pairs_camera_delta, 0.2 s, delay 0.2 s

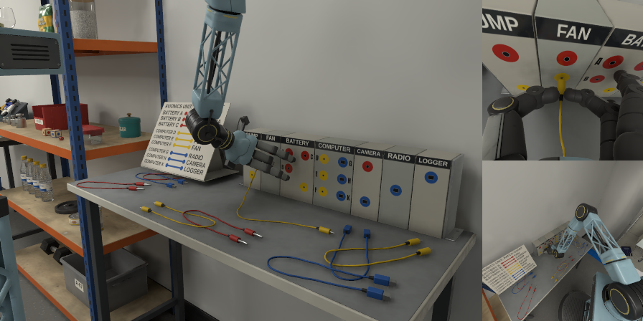R 74 15 1225, 65 40 65, 68 6 -73, 6, tips 0 -17 158, 30 94 176, 0 12 161, -30 95 177. Base. Camera 412, -1 -97 -24

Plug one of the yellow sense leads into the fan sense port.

position x=+4 y=-1 z=+2 rotation rx=+10.4 ry=-1.1 rz=-11.1 grip=-6 thumb thumb_x=+0 thumb_y=+19 thumb_z=-14 index index_x=+0 index_y=+0 index_z=+0 middle middle_x=+0 middle_y=-31 middle_z=-24 ring ring_x=+0 ring_y=-1 ring_z=+0 | base forward=+0 left=+0 turn_left=+0.0
